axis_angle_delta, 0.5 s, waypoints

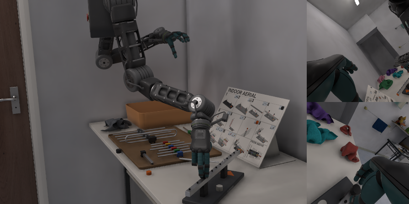R 257 -668 104, -1 -3 -100, -35 -94 3, 35, tips 15 22 124, 24 71 126, 7 71 125, -10 40 66. L 359 122 459, 24 -66 -71, -24 67 -70, 96, tips 15 12 123, 21 -106 124, 4 -106 125, -13 -107 122. Base. Camera -70 -1809 579, 14 97 -20, 99 -15 -4

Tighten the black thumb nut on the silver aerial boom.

right position: 0.0 0.3 0.0; rotation: 0.01 0.00 1.00 56.7; gripper: 3.5; thumb: 0.0 0.0 0.0; index: 0.0 -0.1 -0.1; middle: 0.0 0.0 0.0; ring: 0.0 0.0 -0.1
left position: 0.0 0.0 0.0
base: 0.0 0.0 0.0
